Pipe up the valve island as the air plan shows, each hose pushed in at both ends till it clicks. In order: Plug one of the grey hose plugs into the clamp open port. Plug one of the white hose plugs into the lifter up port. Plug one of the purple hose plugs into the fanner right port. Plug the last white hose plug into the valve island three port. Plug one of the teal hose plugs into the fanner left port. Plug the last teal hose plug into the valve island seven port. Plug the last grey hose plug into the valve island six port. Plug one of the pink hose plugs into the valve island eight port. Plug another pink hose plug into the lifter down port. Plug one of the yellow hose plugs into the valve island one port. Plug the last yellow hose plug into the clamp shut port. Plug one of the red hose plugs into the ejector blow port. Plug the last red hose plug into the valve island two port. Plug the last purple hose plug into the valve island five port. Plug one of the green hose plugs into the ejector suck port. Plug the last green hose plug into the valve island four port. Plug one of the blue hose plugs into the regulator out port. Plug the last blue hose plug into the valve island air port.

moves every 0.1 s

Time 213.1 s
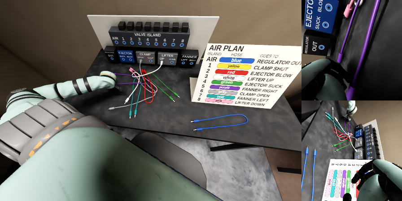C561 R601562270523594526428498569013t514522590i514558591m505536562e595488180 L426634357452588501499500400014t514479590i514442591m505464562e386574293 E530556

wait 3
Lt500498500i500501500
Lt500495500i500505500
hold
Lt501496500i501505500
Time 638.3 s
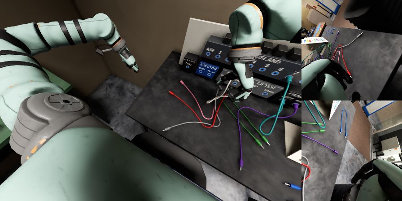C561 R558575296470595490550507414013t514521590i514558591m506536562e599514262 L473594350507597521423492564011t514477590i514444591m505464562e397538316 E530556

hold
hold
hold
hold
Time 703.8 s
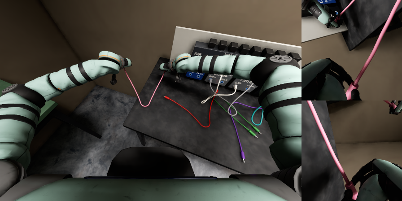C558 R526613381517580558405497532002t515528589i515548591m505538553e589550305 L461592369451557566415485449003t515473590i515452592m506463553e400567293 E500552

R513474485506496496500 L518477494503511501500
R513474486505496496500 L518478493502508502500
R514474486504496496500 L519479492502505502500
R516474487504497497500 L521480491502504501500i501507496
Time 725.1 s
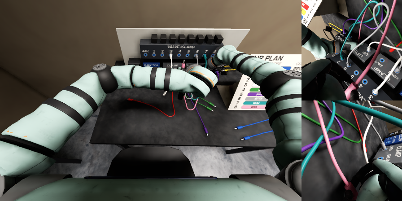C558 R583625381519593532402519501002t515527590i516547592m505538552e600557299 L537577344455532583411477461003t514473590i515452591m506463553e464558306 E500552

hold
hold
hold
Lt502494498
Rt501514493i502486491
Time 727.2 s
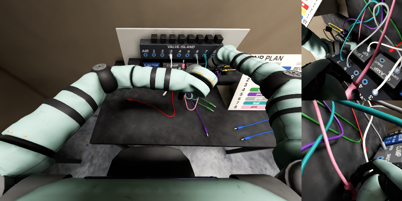C558 R583625381519593532402519501003t515527590i516548592m505538552e600557299 L537577344455532583411477461003t515473590i515452591m506463553e464558306 E500552

Rt501513493i502488492
Rt502515492i503486491
Rt501510496i502490495
Rt501508497i502492496
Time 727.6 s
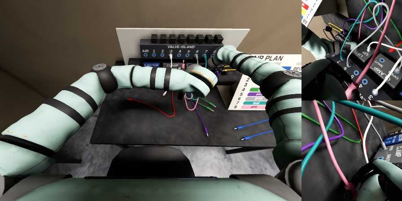C558 R583625381519593532402519501003t515527590i517547592m505538552e600557299 L537577344455532583411477461003t515473590i515452591m506463553e464558306 E500552

hold
R499498498t501511495i499490493
R499497499t501512494i500488492
R498496499t501508497i501491495
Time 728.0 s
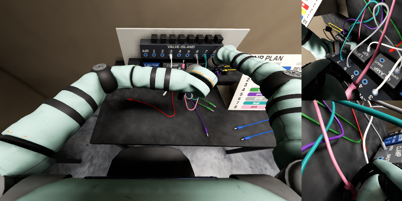C558 R583625381519593532402519501003t515527590i515547592m505538552e599557299 L537577344455532583411477461003t515473590i515452591m506463553e464558306 E500552

R499496500t501510496i502491495
R499496501t501511495i502489493
Rt501510496i501491495 Lt499493497i501506498
R499496501t501511495i501489493
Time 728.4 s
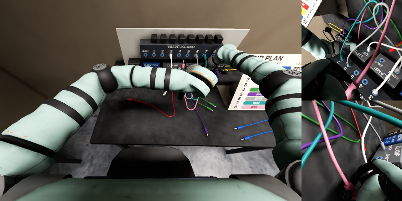C558 R583624381519593532402519501003t515527590i517547592m505538552e599557299 L537577344455532583411477461003t515473590i515452591m506463553e464558306 E500552

Rt501513494i501488492
R498497502t501515493i502486491
Rt502516492i503485490
R499497502t502517491i504484489e493507503
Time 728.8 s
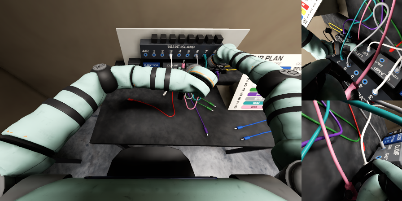C558 R583624382519593532402519501002t515527590i515548592m505538552e598558300 L537577344455532583411477461003t514473590i515452592m506463553e464558306 E500552

R499497502
hold
R499497501
hold
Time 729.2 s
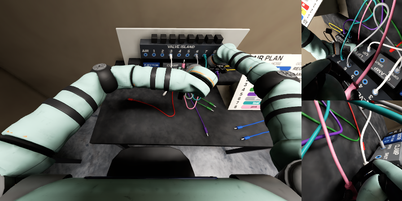C558 R583624383519593532402519501002t515528590i515548592m505538552e597559301 L537576344455532583411477461003t514473590i515451592m506463553e464558307 E500552

hold
hold
hold
hold
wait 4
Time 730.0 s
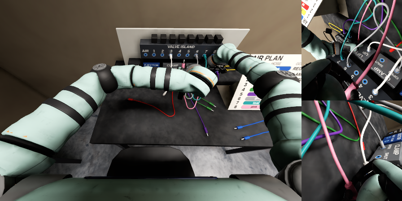C558 R583624383519593532402520501002t515528590i515548592m505538552e596559301 L537577344455532583411477461003t514473590i515451592m506463553e464558307 E500552

hold
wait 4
Lt501494498i501507496
hold
hold
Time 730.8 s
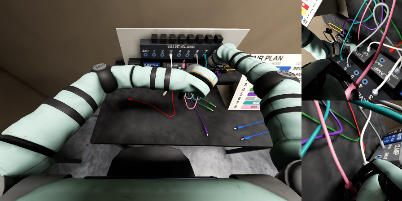C558 R583624383519593532402520501002t515528590i515548592m505538552e596559301 L537577344455532583411477461003t514473590i515452592m506463553e464558307 E500552

hold
Rt501516492
hold
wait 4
R499497501
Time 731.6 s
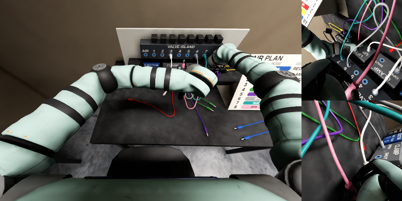C558 R583624383519593532402520501002t515528590i515548592m505538552e596559301 L537577344455532583411477461003t514473590i515452592m506463553e464558307 E500552

R499497502502500500500
R499497503503500500500
R499498504503500500500
R499498505503500501500
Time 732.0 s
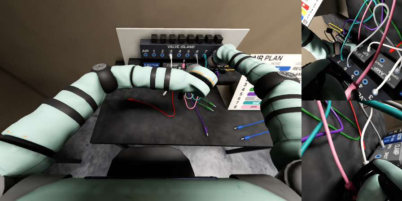C558 R583624385518592536402519501002t515528590i515548592m505538552e597559301 L537576344455532583411477461003t514473590i515452592m506463553e464558307 E500552

R499497505
R499497504502500500500
R499497504503500500500
R499497504
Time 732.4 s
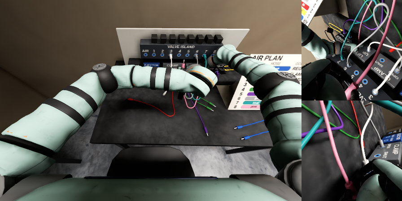C558 R583624386518591538402519501002t516528589i515548592m505538552e597560301 L537576344455532583411477461003t514473590i515452592m506463553e464558307 E500552

R499497505501500500500
hold
R499497505
hold
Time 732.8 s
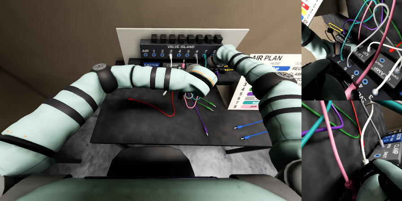C558 R583624386518590539402519501002t517528589i515548592m505538552e596560301 L537576345455532583411477461003t514473590i515452592m506463553e464558307 E500552

hold
hold
hold
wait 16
R499497501
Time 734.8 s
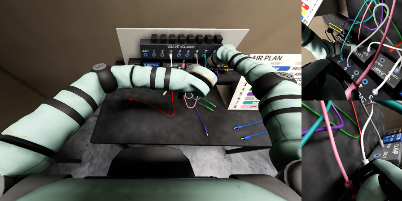C558 R583624386518590539402519501002t517528589i515548592m505538552e596560301 L537576345455532583411477461003t514473590i515452592m506463553e464558307 E500552

R499497499
R499498497
R499497494
R499497494
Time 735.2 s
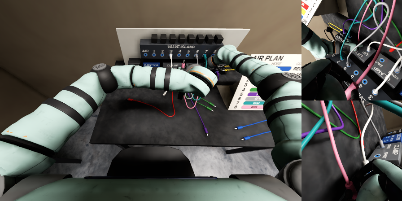C558 R583624384518590539402519501002t515528590i515548592m505538552e600559298 L537577344455532583411477461003t514473590i515452592m506463553e464558306 E500552

R498498494
R498497494
Rt503516491
hold
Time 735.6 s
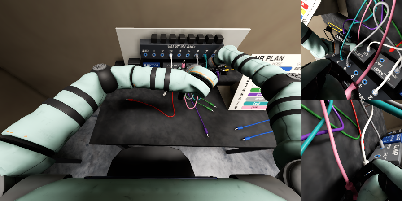C558 R583624383518590539402519501002t514528590i515548592m505538552e601559297 L537577343455532583411477461003t514473590i515452592m506463553e464558305 E500552

hold
hold
hold
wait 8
Lt502494498
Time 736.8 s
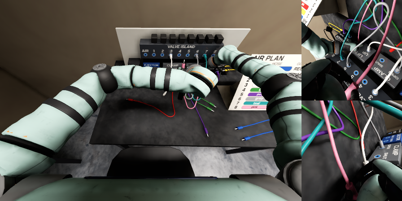C558 R583624383518591539402519501002t514528590i515548592m505538552e601559297 L537577343455532583411477461003t514473590i515452592m506463553e464558305 E500552

Rt504517491
hold
hold
hold
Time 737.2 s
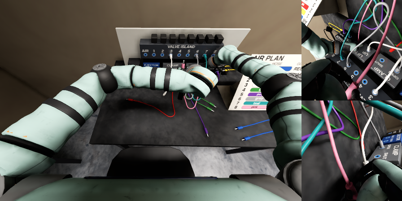C558 R583624383518590539402519501002t515528590i515548592m505538552e601559297 L537577343455532583411477461003t516473590i515452591m506463553e464558305 E500552

hold
hold
hold
hold
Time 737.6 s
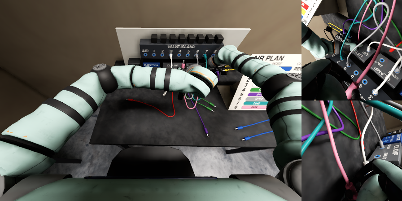C558 R583624383518590539402519501002t515528590i515548592m505538552e601559297 L537577343455532583411477461003t516473590i515452591m506463553e464558305 E500552

R499497497
Ri504484490
hold
hold
